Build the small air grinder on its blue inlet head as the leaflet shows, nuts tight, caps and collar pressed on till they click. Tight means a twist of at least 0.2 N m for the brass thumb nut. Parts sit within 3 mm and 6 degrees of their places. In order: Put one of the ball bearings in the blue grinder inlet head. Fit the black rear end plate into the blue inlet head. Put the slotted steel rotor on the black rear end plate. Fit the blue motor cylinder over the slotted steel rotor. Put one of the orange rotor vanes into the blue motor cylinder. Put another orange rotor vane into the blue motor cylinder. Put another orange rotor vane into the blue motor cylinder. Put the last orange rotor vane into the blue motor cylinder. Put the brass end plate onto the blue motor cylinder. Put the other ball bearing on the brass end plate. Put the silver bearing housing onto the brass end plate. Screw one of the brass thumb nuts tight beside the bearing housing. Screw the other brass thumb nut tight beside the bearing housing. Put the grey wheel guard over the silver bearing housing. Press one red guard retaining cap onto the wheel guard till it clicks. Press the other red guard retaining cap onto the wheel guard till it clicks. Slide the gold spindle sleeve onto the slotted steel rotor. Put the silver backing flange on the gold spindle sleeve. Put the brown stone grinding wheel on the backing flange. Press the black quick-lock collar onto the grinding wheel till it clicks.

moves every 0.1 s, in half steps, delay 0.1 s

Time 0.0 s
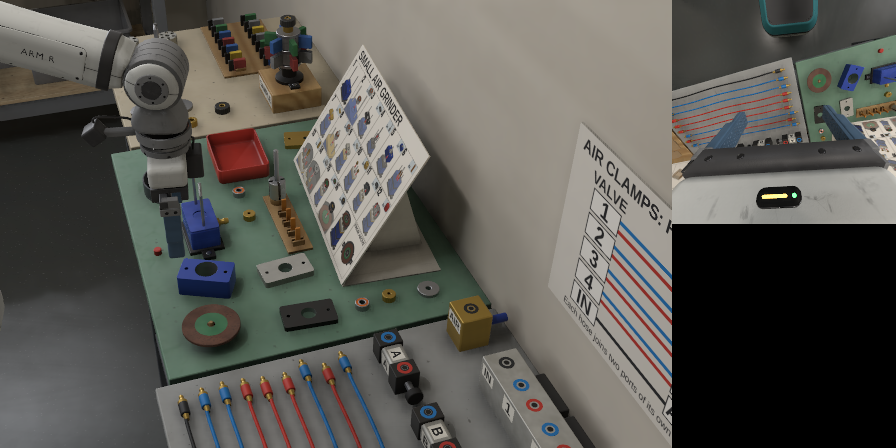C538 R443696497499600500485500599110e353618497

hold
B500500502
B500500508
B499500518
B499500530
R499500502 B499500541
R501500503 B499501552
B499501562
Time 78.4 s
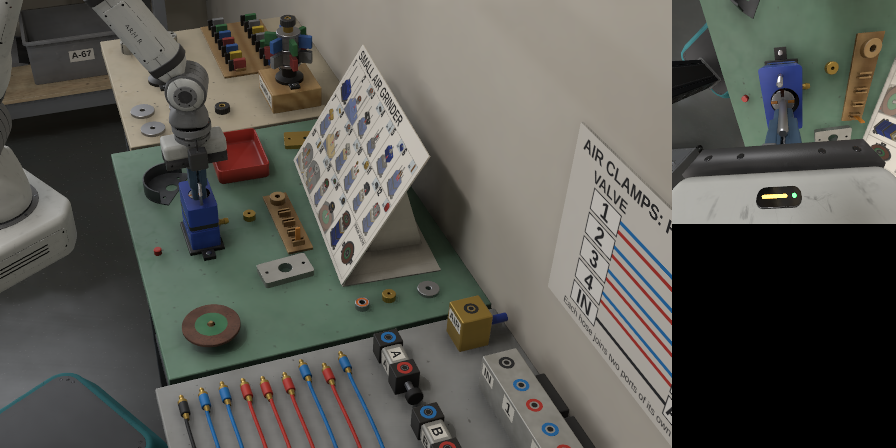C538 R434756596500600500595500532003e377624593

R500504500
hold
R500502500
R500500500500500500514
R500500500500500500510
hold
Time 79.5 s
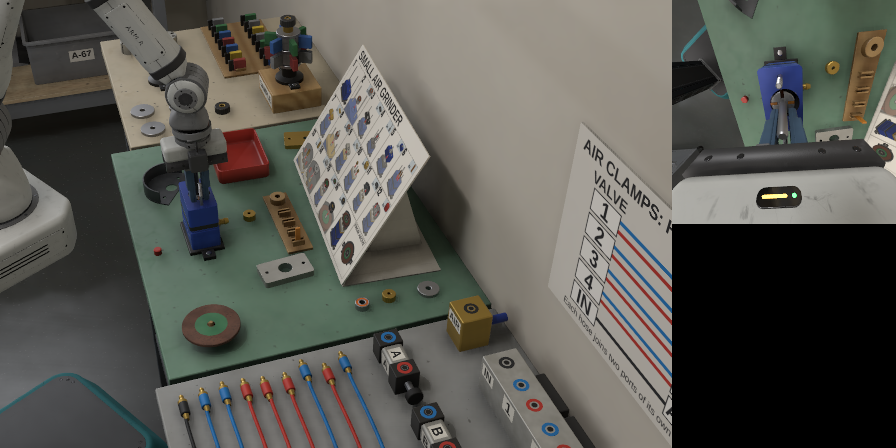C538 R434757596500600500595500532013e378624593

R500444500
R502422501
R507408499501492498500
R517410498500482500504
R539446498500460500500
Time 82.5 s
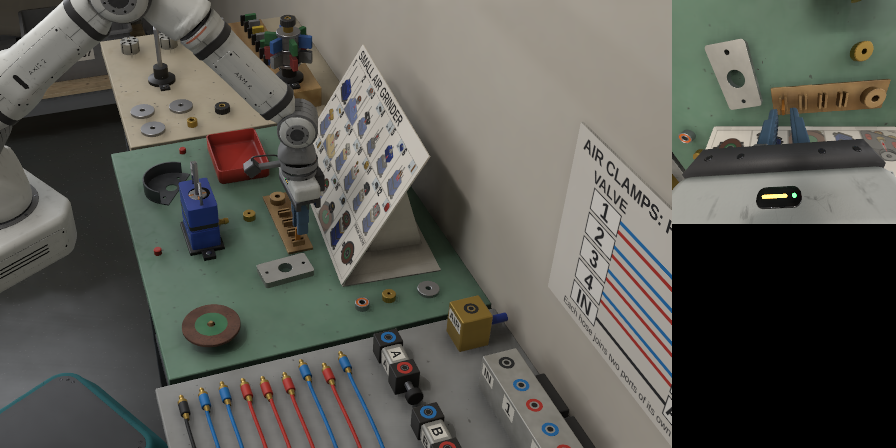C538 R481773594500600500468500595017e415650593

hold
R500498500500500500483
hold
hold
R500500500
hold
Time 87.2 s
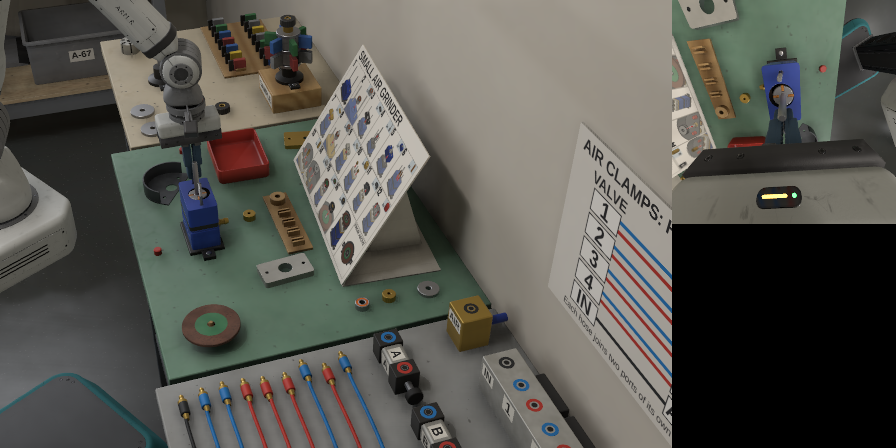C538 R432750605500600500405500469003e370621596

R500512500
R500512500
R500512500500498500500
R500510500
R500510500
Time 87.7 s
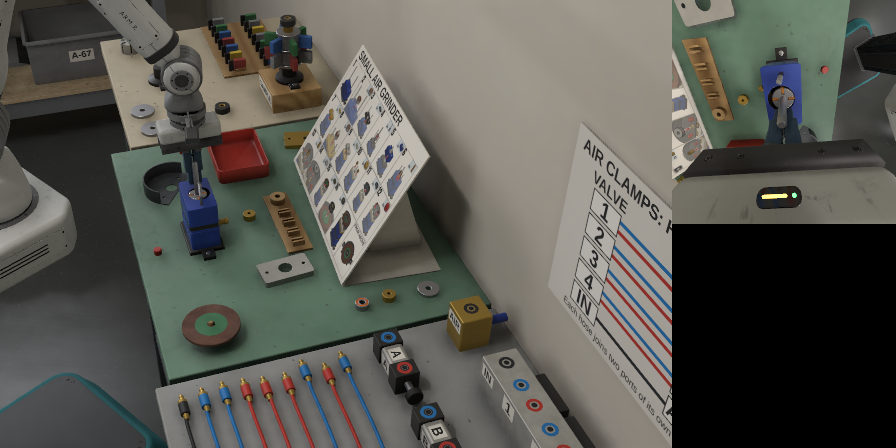C538 R432753605500600500405500468003e373622596

R500510500
R500510500
R500510500
R500508500
R500504500
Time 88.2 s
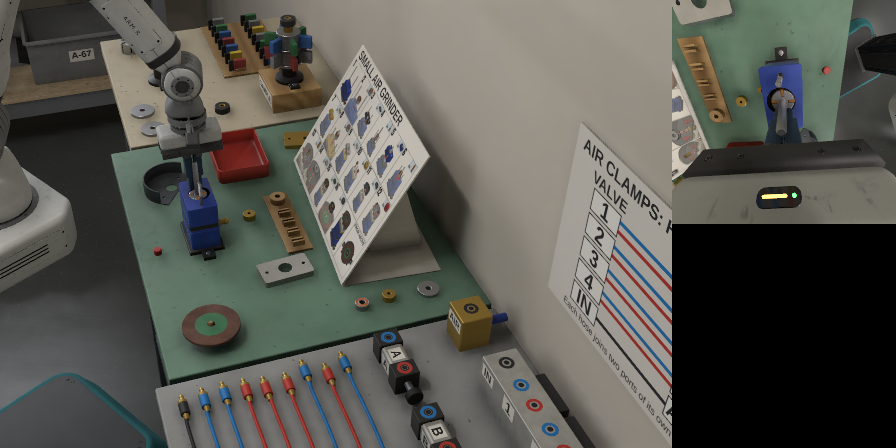C538 R432756605500600500405500468003e375623596

R500502500
R500502500
hold
R500500500500500500514
R500500500500500500510
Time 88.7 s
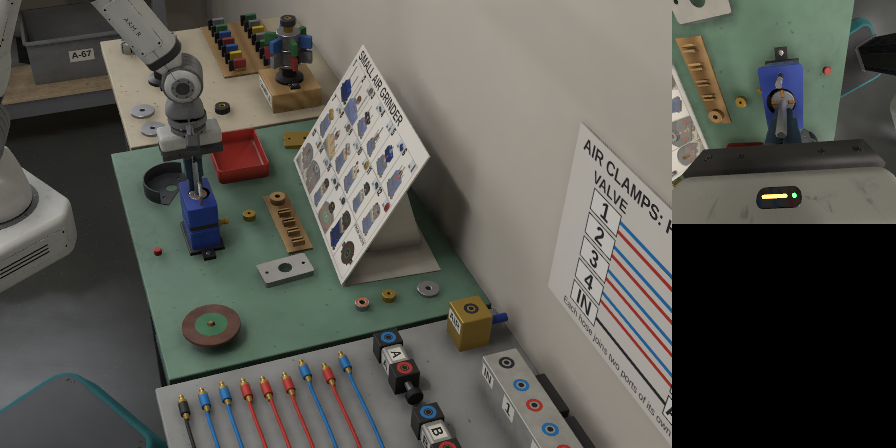C538 R432757605500600500405500468003e376623596

hold
hold
hold
hold
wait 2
R500486500
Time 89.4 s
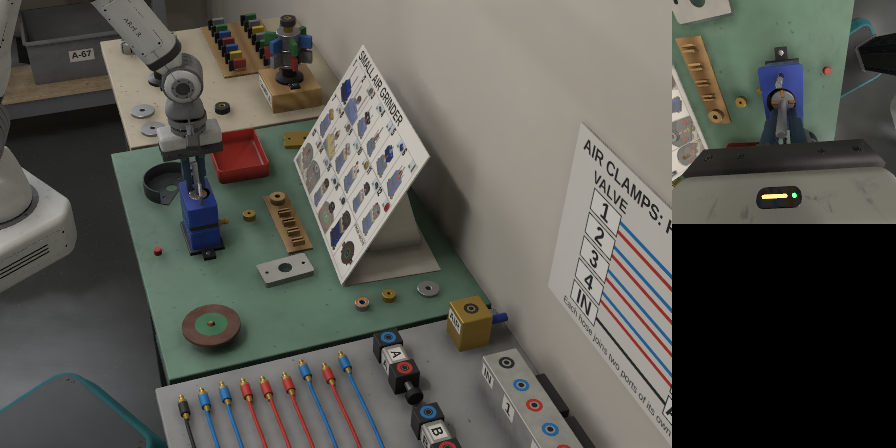C538 R432757605500600500405500468013e376623596

R498472499
R498446499
R499424502
R501410507
R506410519499502502500
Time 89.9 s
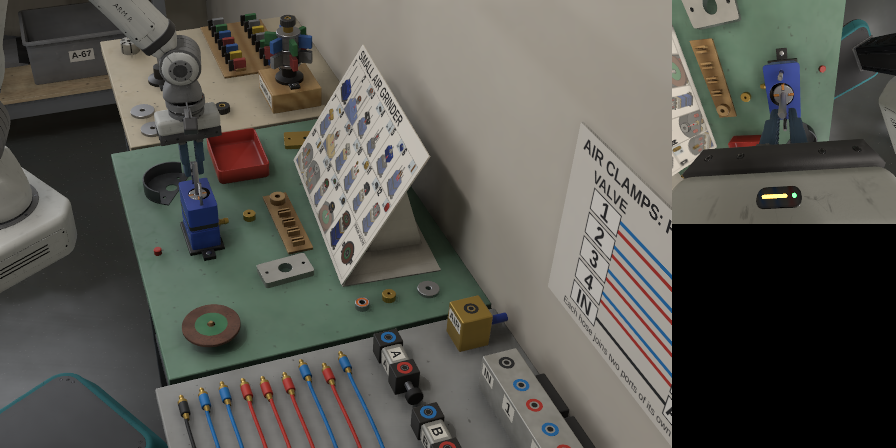C538 R432746605501600500405501468013e367620595

R518438548496504500500
R527474578492508498540
R532506594489508499540
R531522596492508498540
R530532593492508498540
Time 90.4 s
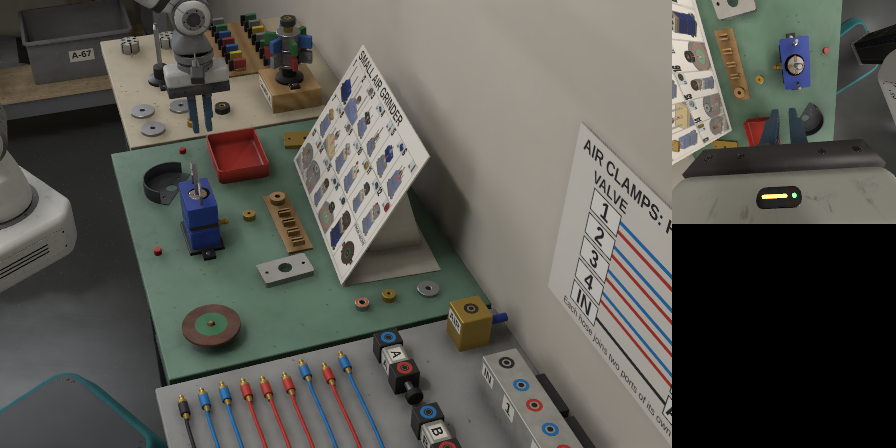C538 R437733620501600494404500473017e364620599

R531536591492508498540
R531540591492508498540
R529540590492510498540
R529538590492510498540
R529536590492508498540
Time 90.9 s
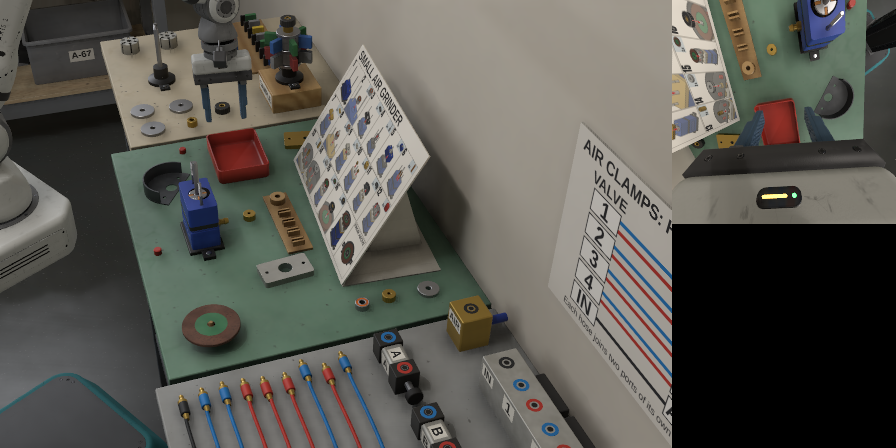C538 R445743644502599486402499481062e380628615

R532538589492506498539
R536538587492506498500
R542540583494508499500
R551540579495508497500
R562542567496504498500
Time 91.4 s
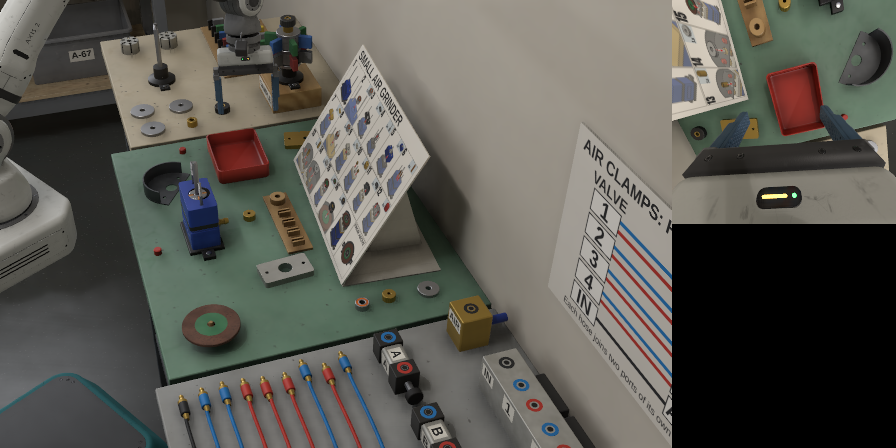C538 R453752666502597478401499487103e393643633

R572540556498502499500
R584540542498502499500
R587542532
R575546521
R555548516
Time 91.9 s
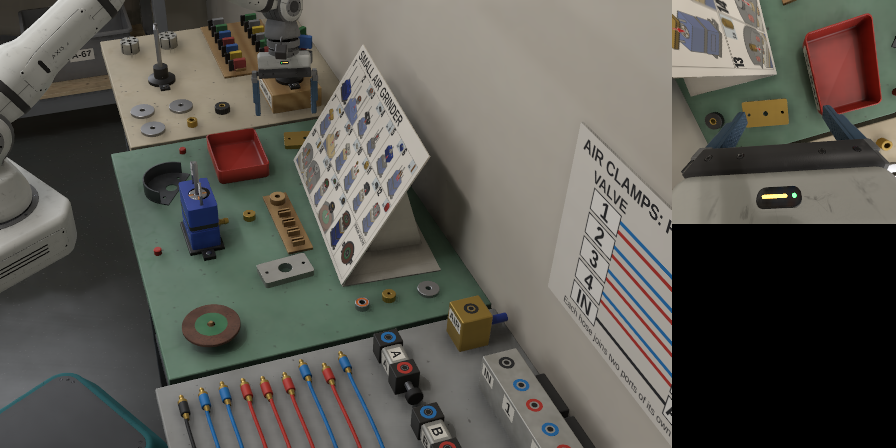C538 R474764683502597474400499491110e408666645

R530542507
R512532502
R503516499
hold
hold
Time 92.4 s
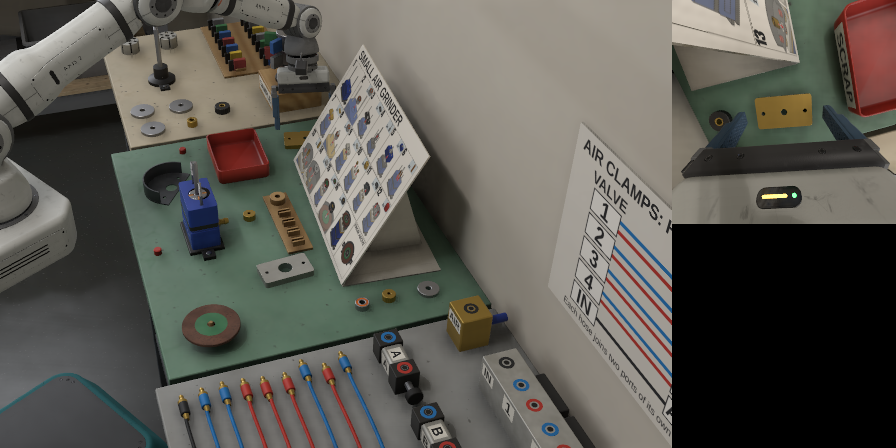C538 R481774685502597474400500491110e413678648

hold
R500506500
R500516500
R502526501
R502532501
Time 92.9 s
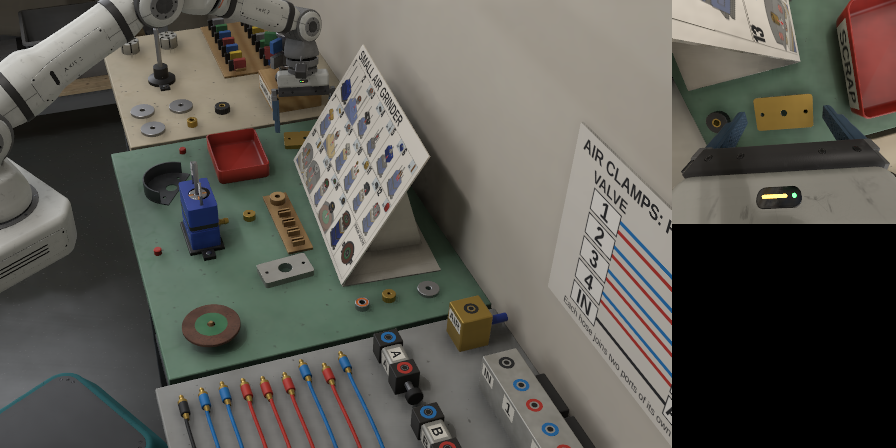C538 R481776685502597474400500491110e414679648

R500528500
R500520500
R500510500
hold
hold
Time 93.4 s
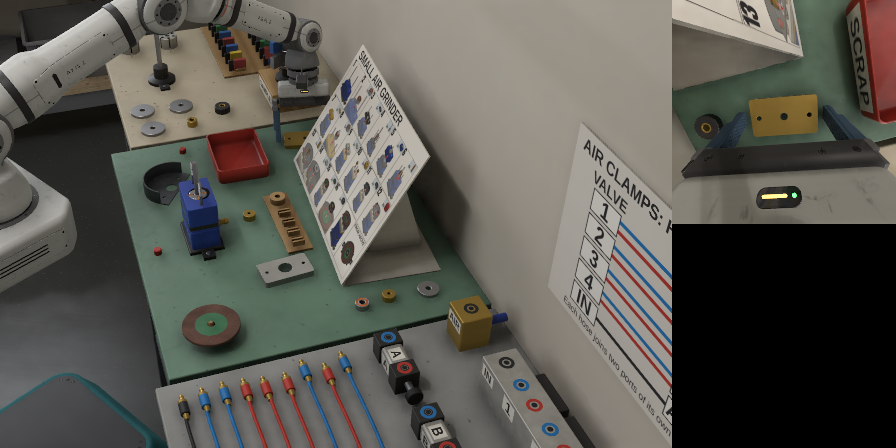C538 R482782685502597474400500491110e415683649

R500498500500500500473
hold
hold
hold
hold
hold
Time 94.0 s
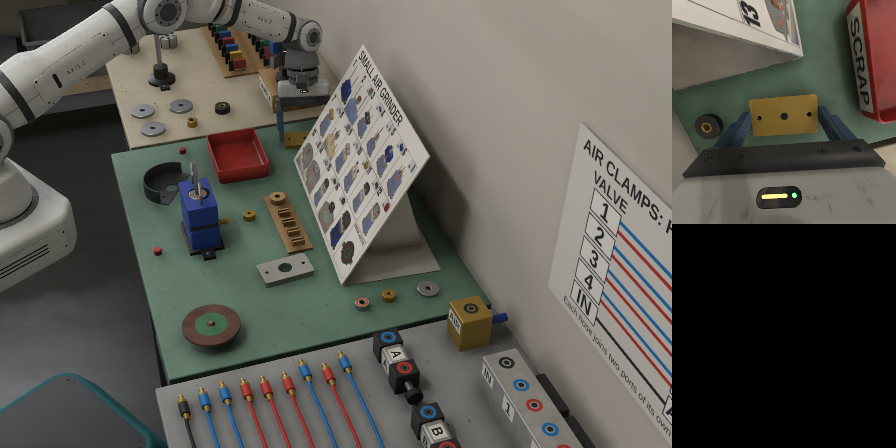C538 R482782685502597474400500491096e415683649

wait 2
R498488499
R496472498
R479448493
R456434486
R433434478
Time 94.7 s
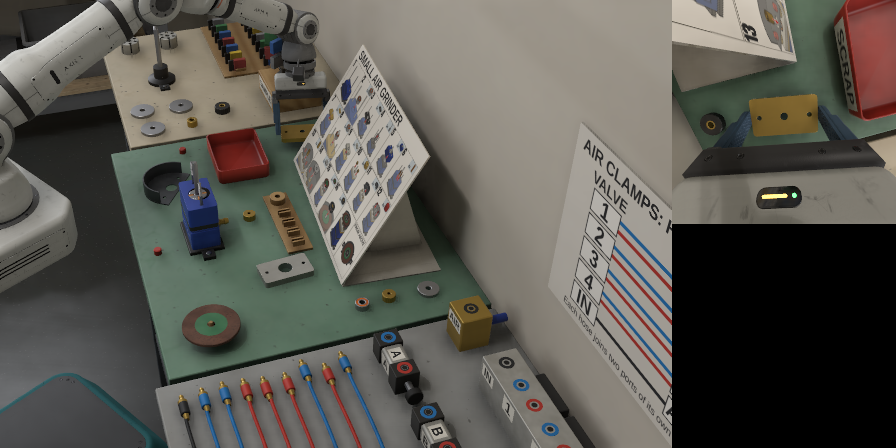C538 R479775684502597474400500491096e413678648

R418442470500502500500
R415450460500508500500
R419450448499514502500
R429450433499524502500
R442450422500532500500
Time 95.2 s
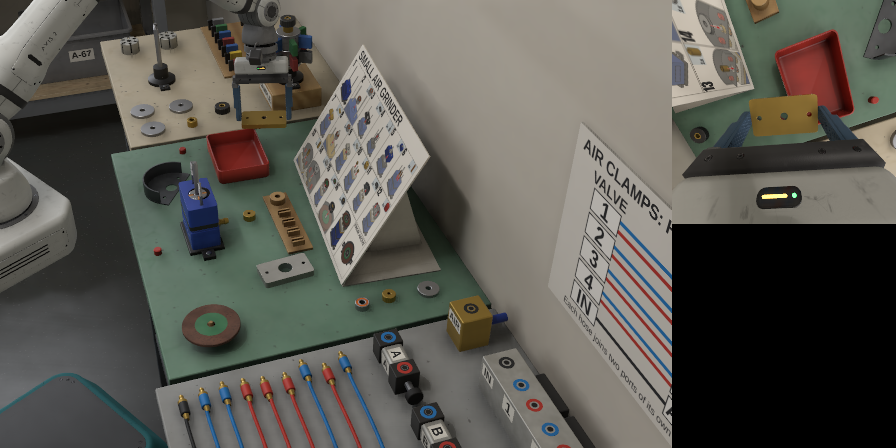C538 R458761674501597475400500498096e400653641

R455452415500538500500
R464454411499544502500
R468456406499546502500
R471456405499548502500
R471454405500548500500
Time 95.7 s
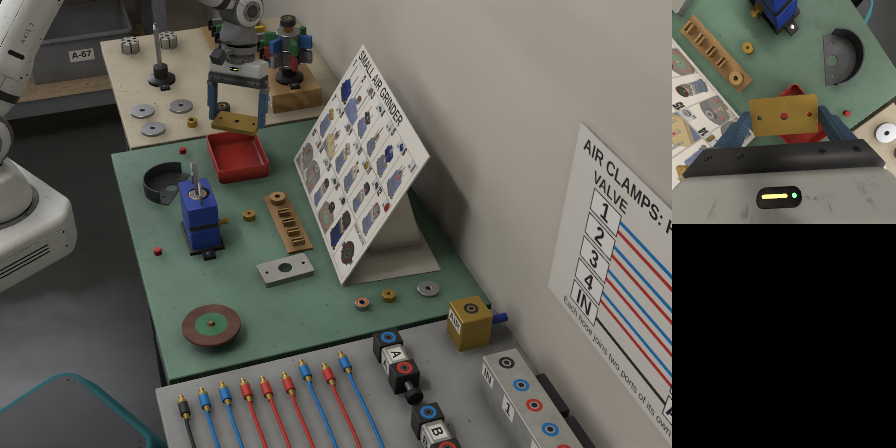C538 R447749650491597476407500536096e391637625

R474454405500548500500
R474456405499548502500
R473456406499548502500
R473456406499548502500
R473456406500548500500
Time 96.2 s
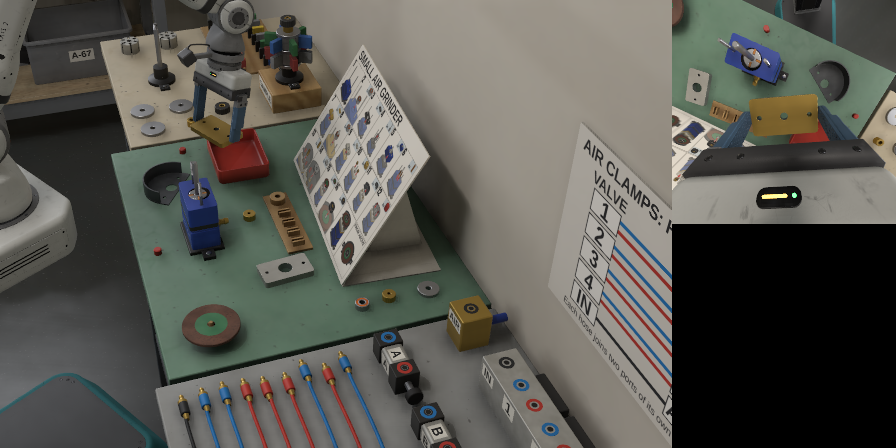C538 R439738625481597483431500573096e381627609

R474458405500548500500
R474464409499546502500
R479484425497538501500
R486508445497528501500
R494522472500514500500
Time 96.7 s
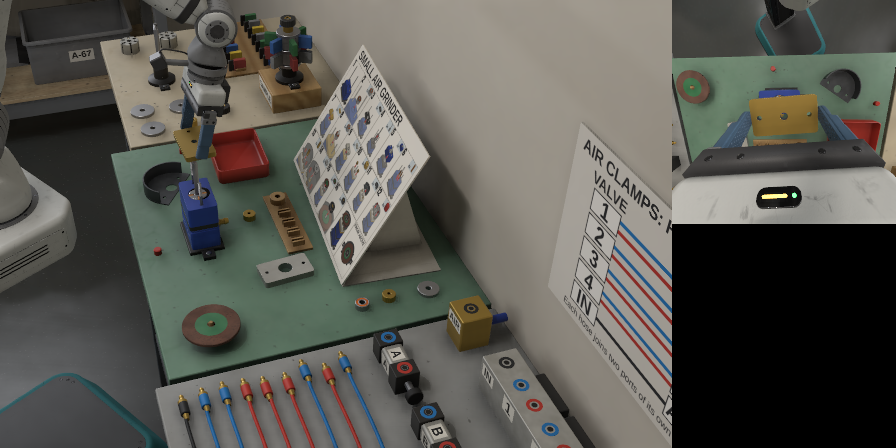C538 R433731602476597491465500594096e371622597

R500524491500504500500
R500514500
hold
hold
hold
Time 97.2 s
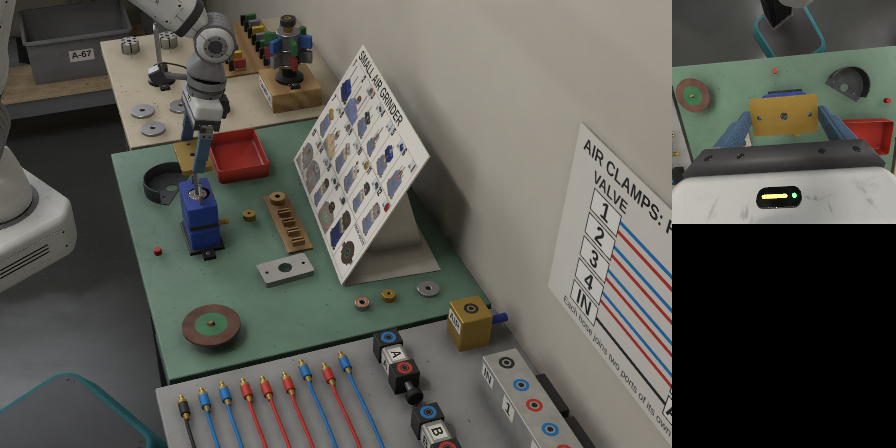C538 R432736600476597492468500595096e373622596

R500498500
R500502500
R501504498
R500504500
R500502500
R498502499
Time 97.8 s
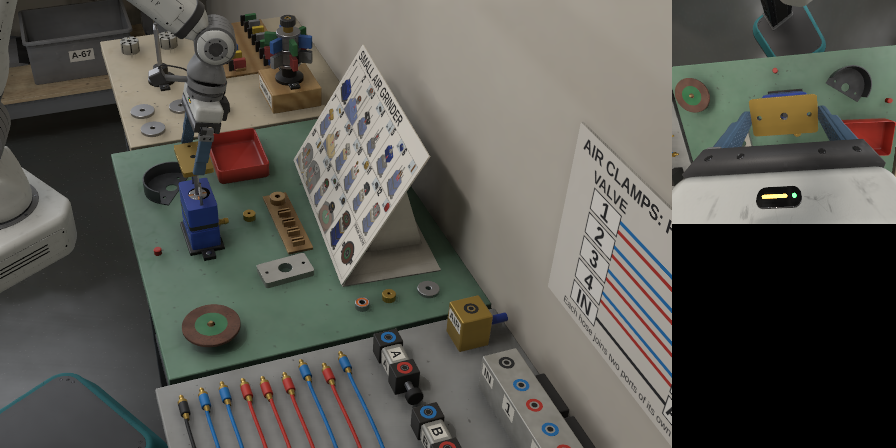C538 R432737600476597492468500595096e374623596

R500504500
R500504500
R500504500
R498508499
R498508499
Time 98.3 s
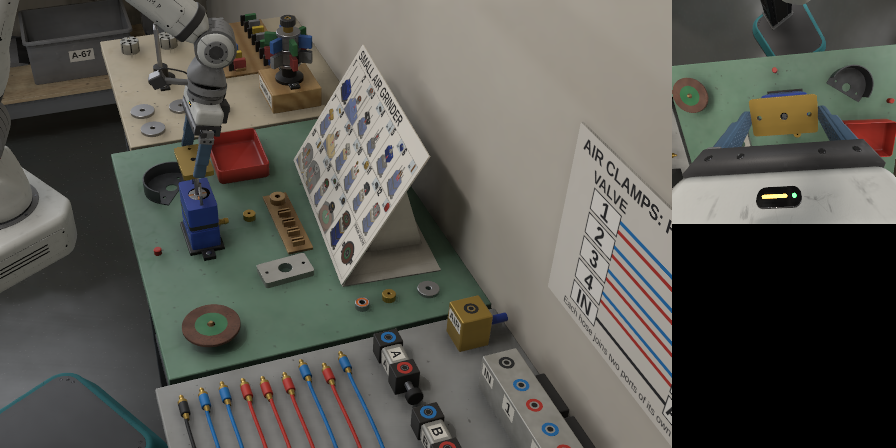C538 R432738600476597492468500595096e375623596

R500508500
R500508500
R500508500
R500508500
R500508500
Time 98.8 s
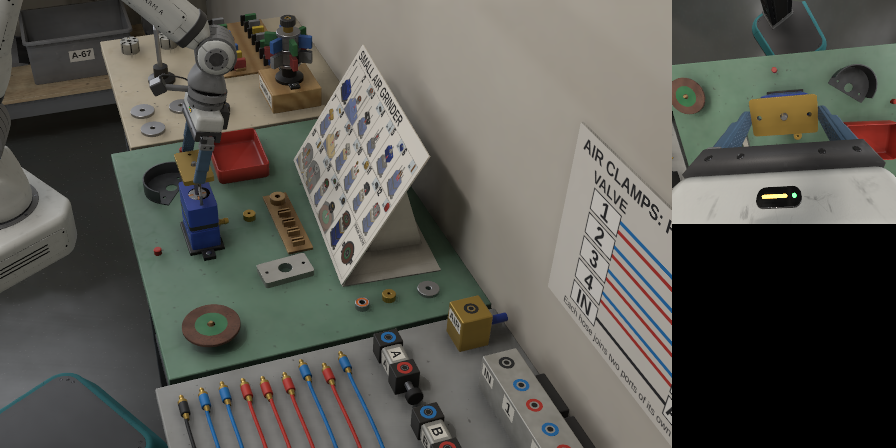C538 R432742600476597492468500595096e377624596

R500508500
R500508500
R500508500
R498510499
R498510499
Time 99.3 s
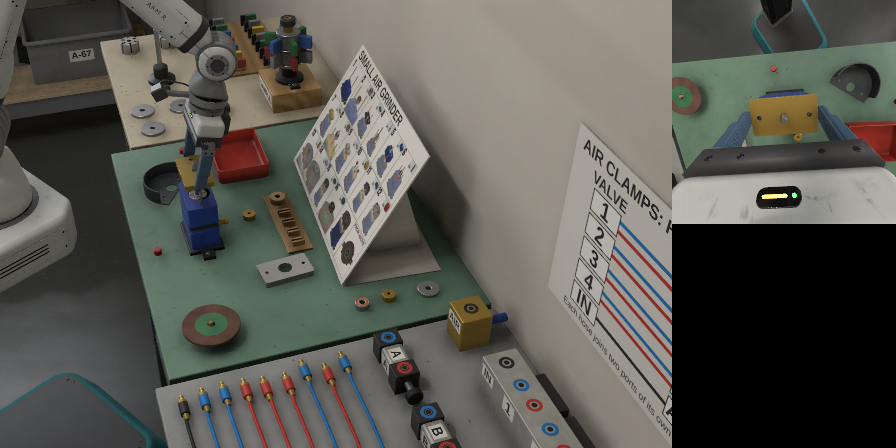C538 R433745600476597492468500595096e379625596

R498508499
R498508499
R498508499
R498508499
R498508499
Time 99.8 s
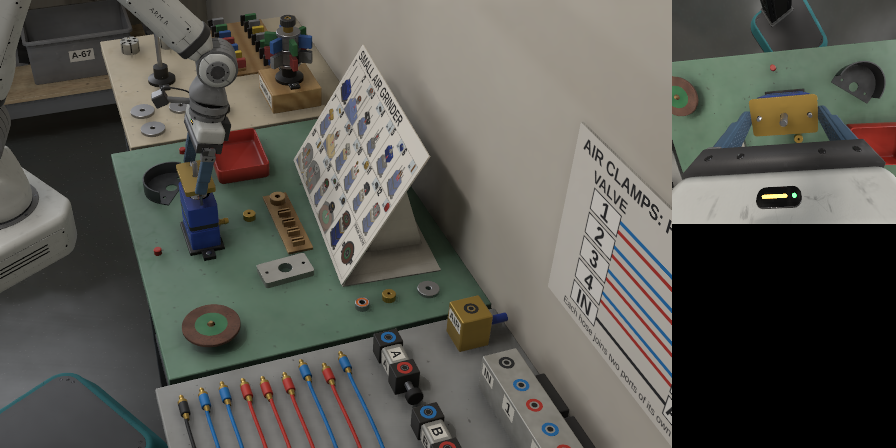C538 R432748600476597492469500595096e381625596

R498508499
R498508499
R498508499
R498510499
R498510499
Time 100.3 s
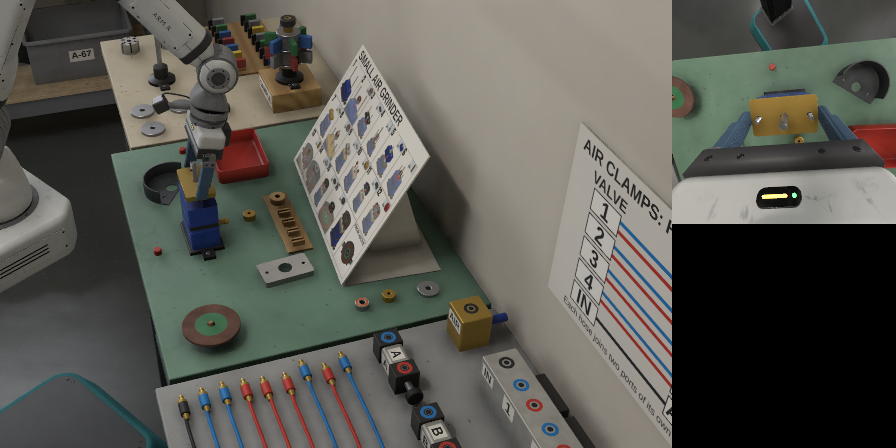C538 R432751600476597492469500595096e383626597

R498508499
R498508499
R498508499
R498508499
R498506499
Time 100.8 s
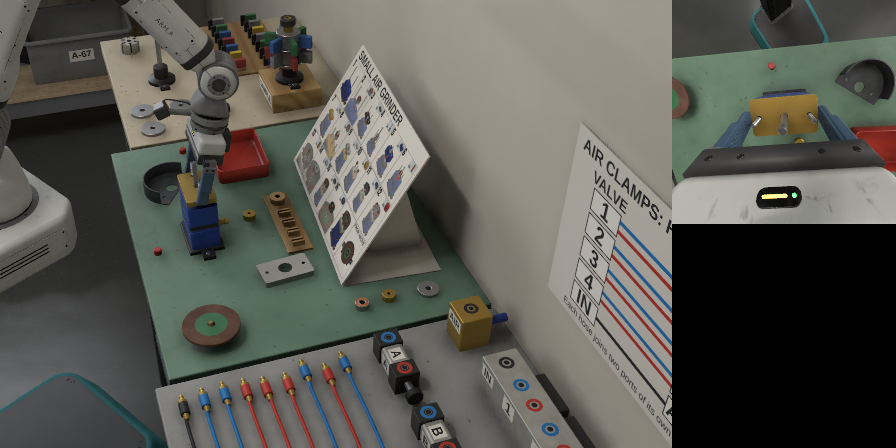C538 R432754600476597492469500595096e385627597

R498504499
R498502499
hold
hold
hold
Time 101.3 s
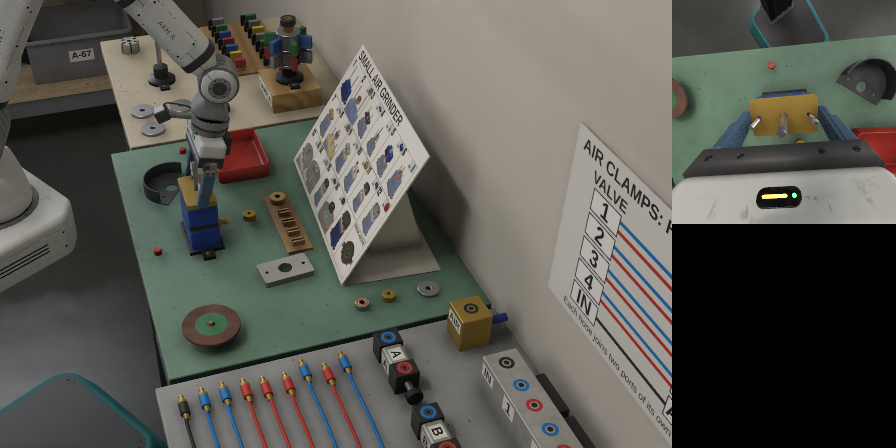C538 R432755600476597492469500595096e386628597

hold
R498502499502500501514
R498502499502500501510
R500500500500500500500
hold
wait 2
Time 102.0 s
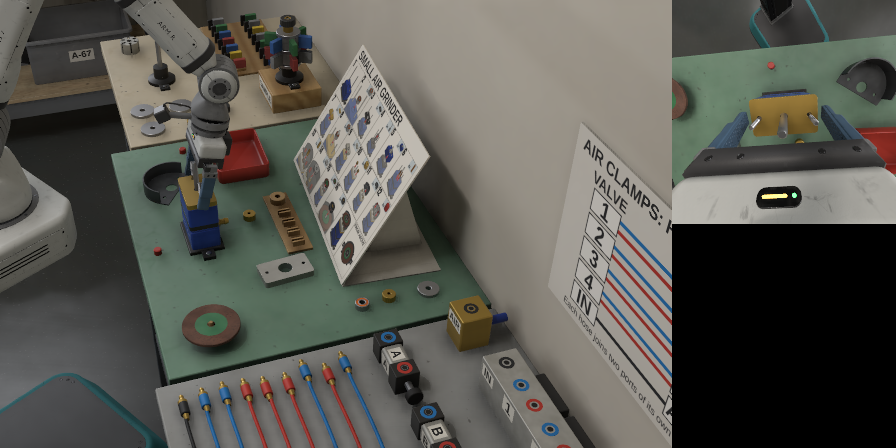C538 R432755600476597492469500595106e386628597

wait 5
R500486500
R498470499
R498444499
R501422498
R510408494501506498500
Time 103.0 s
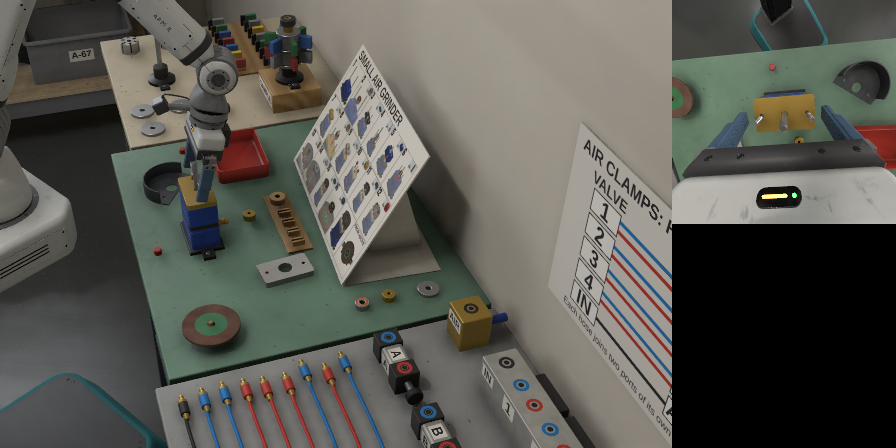C538 R432749600476597492469500595106e382626597

R524408485501516498460
R551434468500530496460
R574468453501542494460
R587500447501550494460
R588522445499552493460
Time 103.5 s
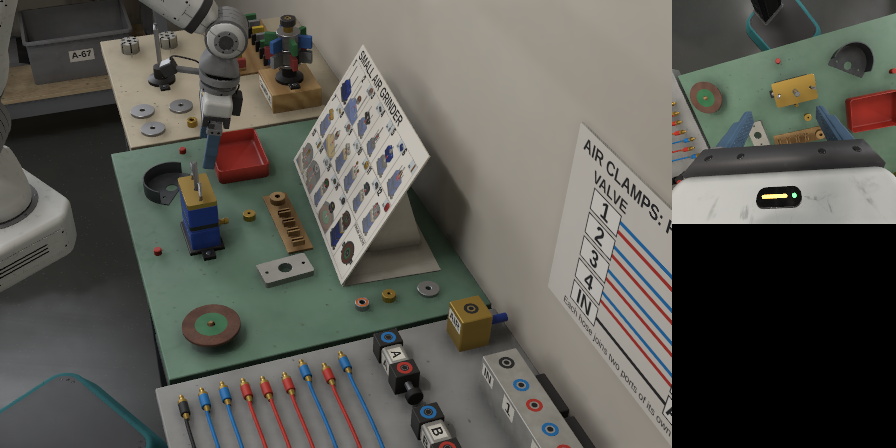C538 R443730594478598498489500599086e376623593

R585534446498550490467
R583540446498550490500
R585544446498550492500
R585544446498548492500
R585544446496548491500
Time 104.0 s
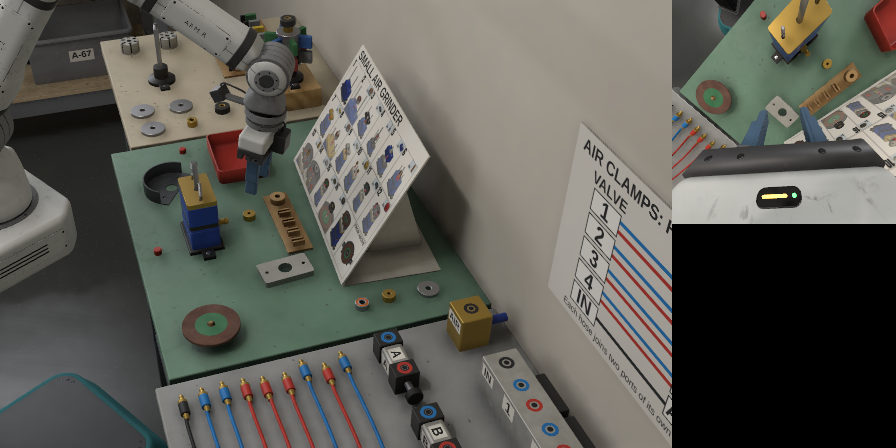C538 R466738580486599505536500593044e395633585

R584542445494550490500
R583542446495550493500
R584544445495548493500
R585546446492548494500
R584548445492548494500
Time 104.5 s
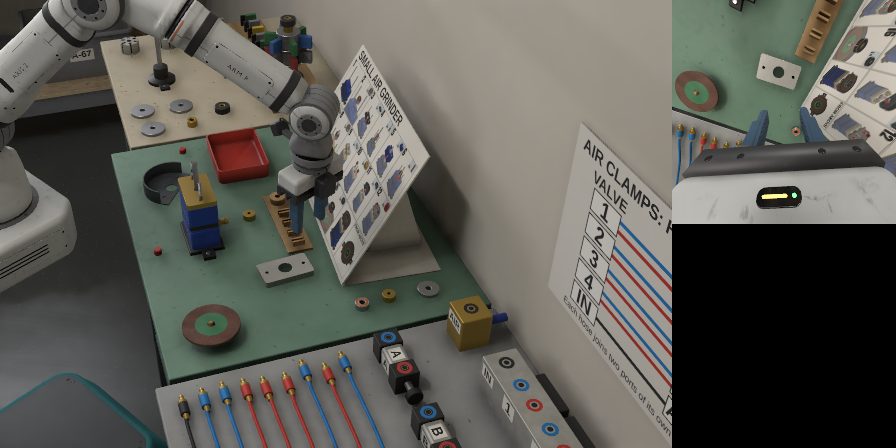C538 R488750565494600506573500568044e411647577

R580552447492548494500
R574556451494544494500
R553566465495532497500
R531574480496518498500
R513562493
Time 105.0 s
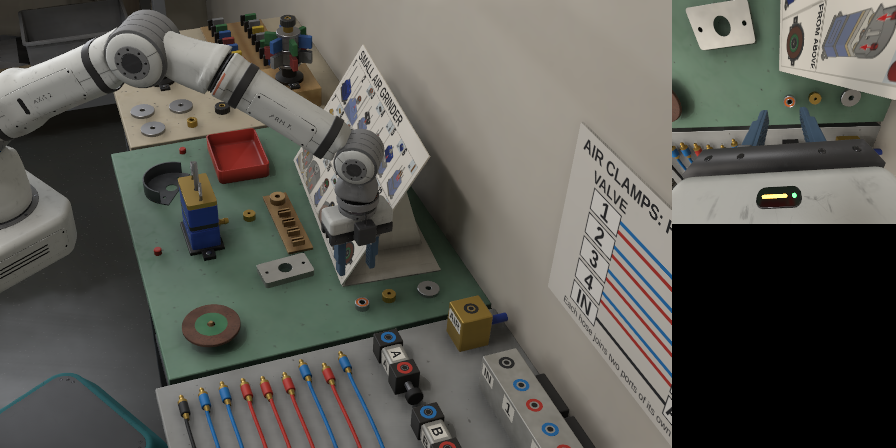C538 R508764552499600501594501534044e425668571

R503540499
R499518502
hold
hold
hold
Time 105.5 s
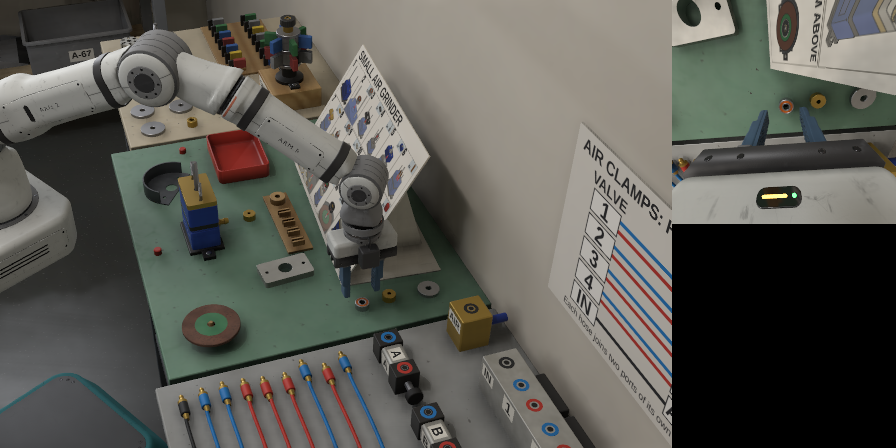C538 R509774551499600500595501531044e428674570

R503508499
R504518500498500499500
R504530502
R501536503
R500532500
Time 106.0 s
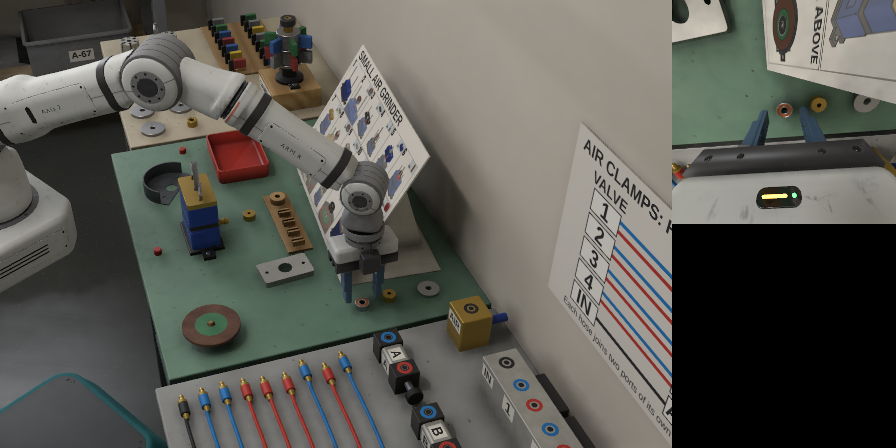C538 R510778551500600499595500532044e429676570

R501522498501500498500
R500512500
hold
hold
R500498500500500500469
hold
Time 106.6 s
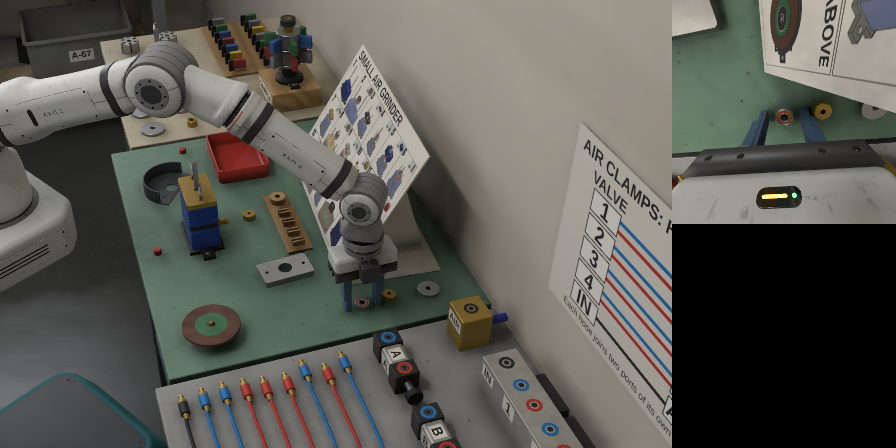C538 R510782551500600500595500532044e430679570

hold
hold
hold
hold
hold
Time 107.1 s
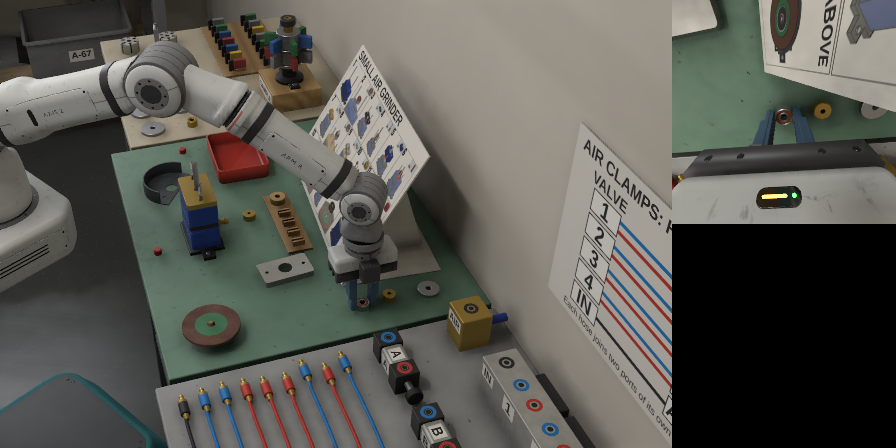C538 R510782551500600500595500532025e430679570

hold
R500488500
R500472500
R496448503
R491426504
R484410509
R473404517
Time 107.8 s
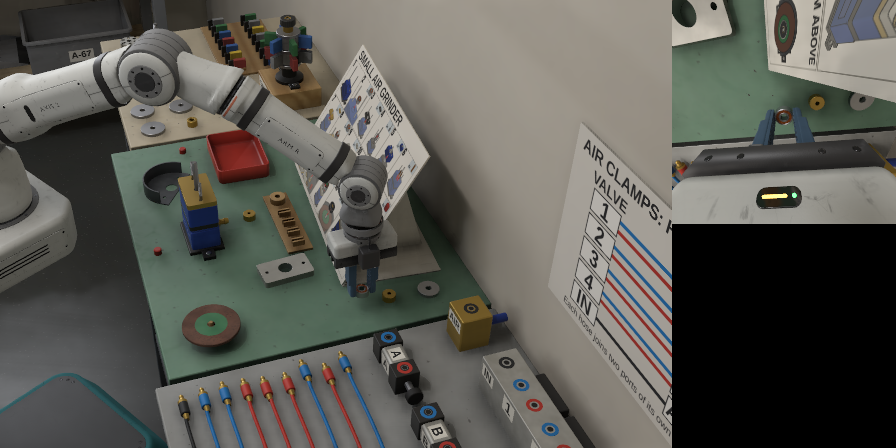C538 R509772552501600500595499532025e427672571

R462408525
R449418532
R436432539
R428442546
R423454552
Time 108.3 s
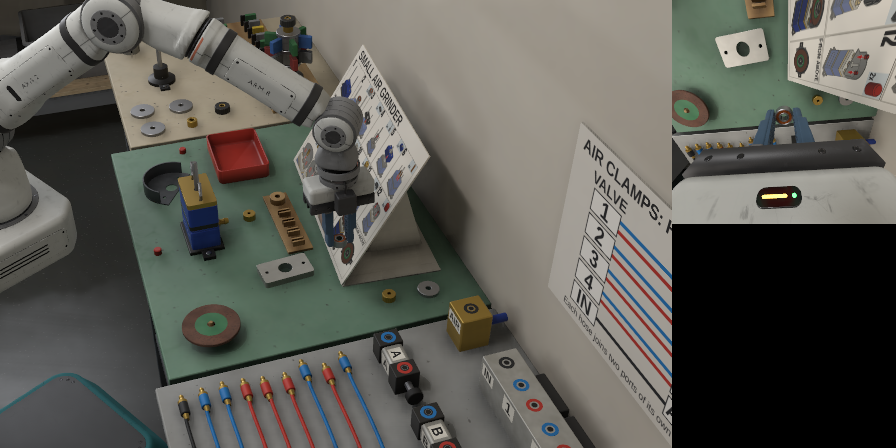C538 R498749559501600500595499531025e414651576

R419466554
R417472554
R415474554
R415476554
R415476554
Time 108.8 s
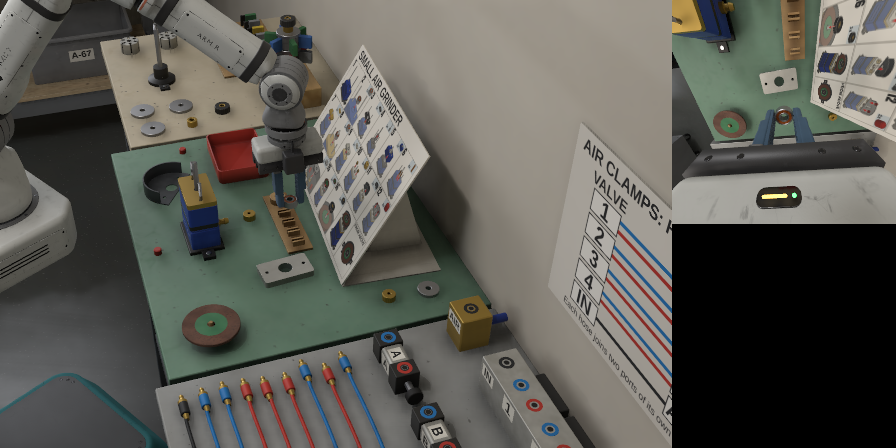C538 R476740573501600500595499532025e396634584

R416474555
R416474555
R415476554
R415478554501502503500
R416478555
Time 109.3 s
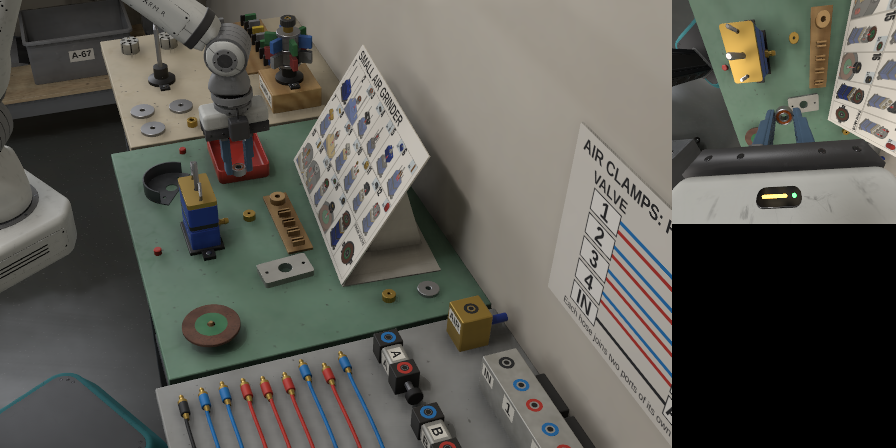C538 R453733588501600499595499532025e375623590

R420484553
R435502542
R455522530
R478530516
R494528506
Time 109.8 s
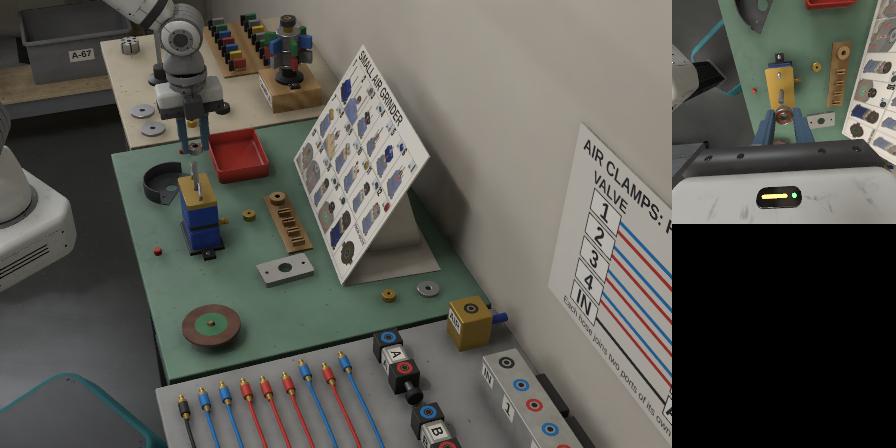C538 R434732600500600499595500531025e359618593

R500516500
hold
hold
hold
R500500500
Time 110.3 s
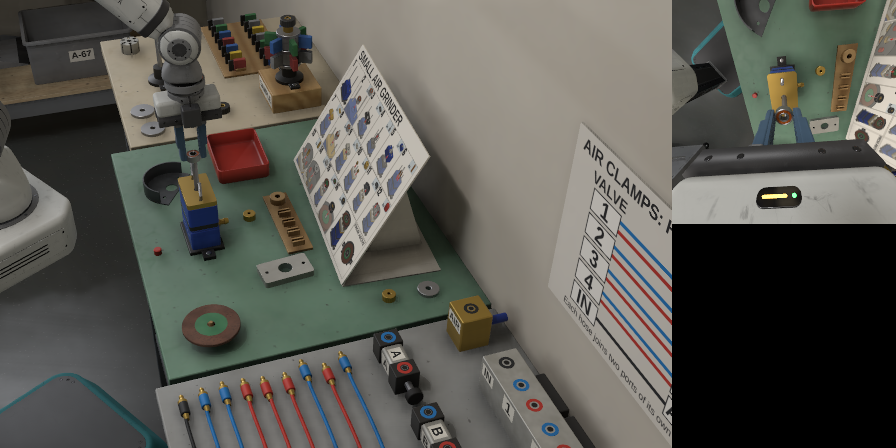C538 R433736600500600500595500531025e361619593

R500504500501498498500
R500506500
R500506500
R500506500
R500506500
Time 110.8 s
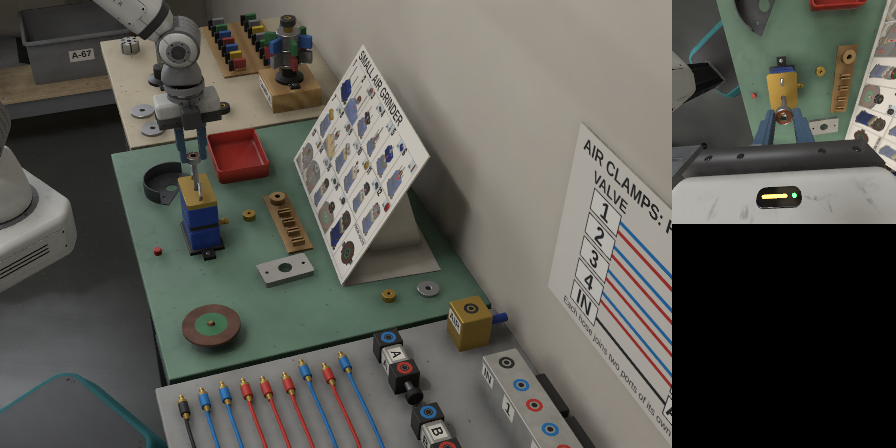C538 R433737600501600500595499532025e361619593

R500506500
R500506500
R500506500
R500508500
R500510500
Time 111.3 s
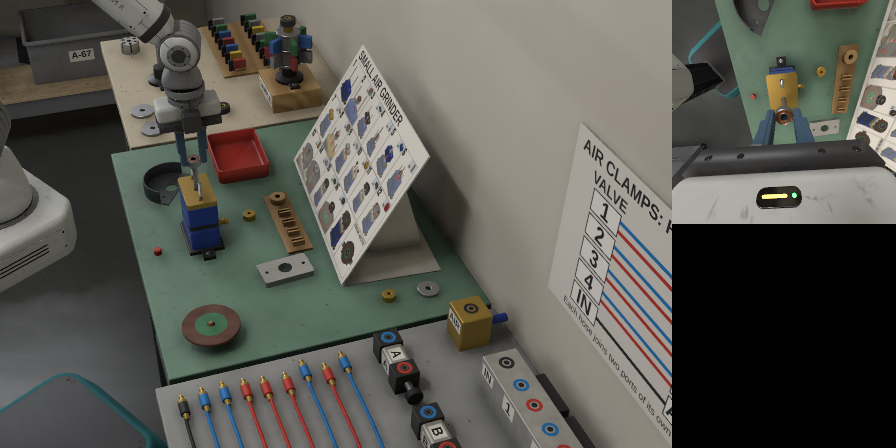C538 R433739600501600500595499531025e363619593

R500512500
R500512500
R500510500
R500510500
R498510499
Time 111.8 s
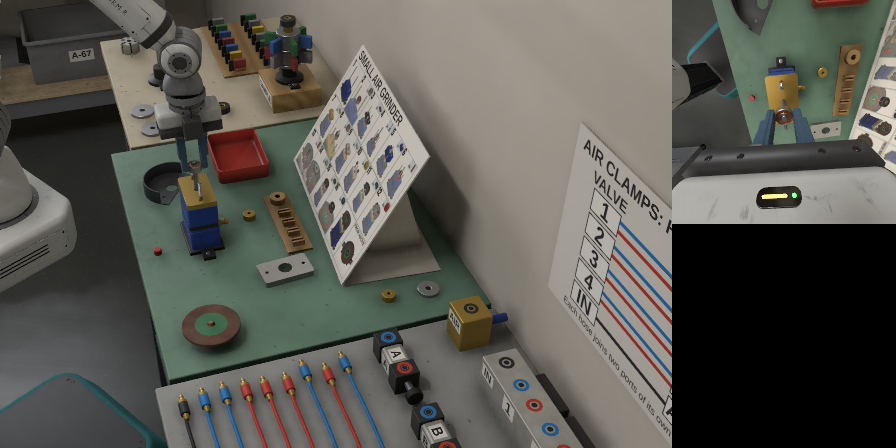C538 R433742600501600500595499531025e365620594

R498512499
R500512500
R500512500
R500510500
R500510500
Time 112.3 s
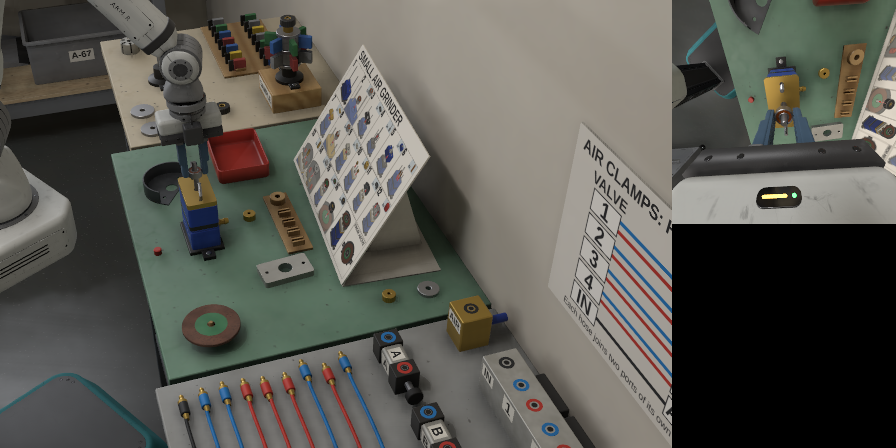C538 R433746600500600500595500531025e367620594

R500510500
R500510500
R500510500
R500512500
R500512500
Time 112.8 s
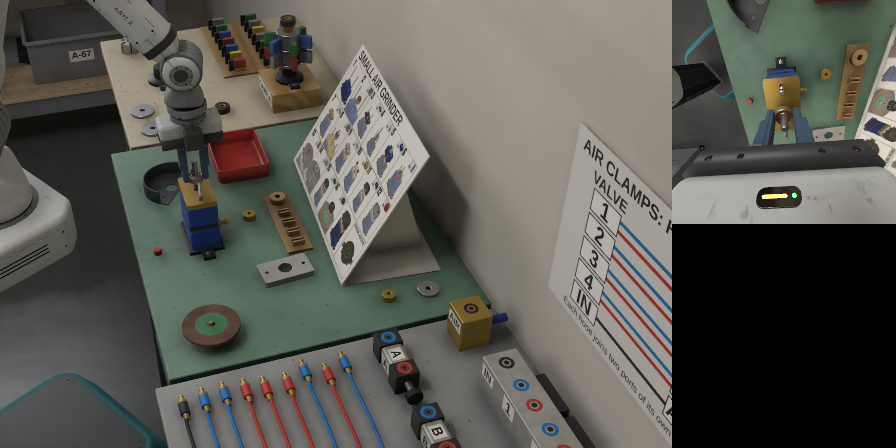C538 R433749600501600500595499531025e370621594

R498510499
R498510499
R500510500
R500510500
R500510500
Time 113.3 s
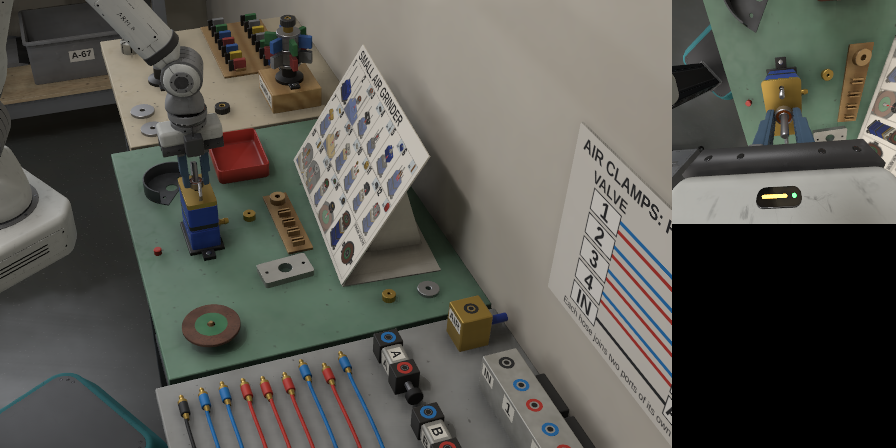C538 R433752600501600500595499531025e372622594

R500508500
R500506500
R500504500
hold
R500502500
hold
